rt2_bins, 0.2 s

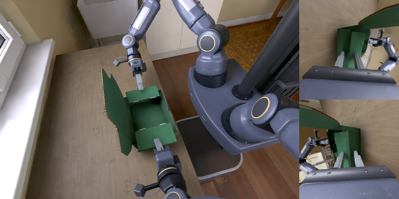R 418 -130 74, 0 85 -53, 0 -53 -85, 30. L 414 153 75, 1 -85 -52, 0 -52 85, 30. Base. Camera 460 332 612, -10 -58 -81, -97 24 -5

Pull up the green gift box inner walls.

0 128 128 125 131 128 129 185 128 133 125 125 128 128 185 128 128 128
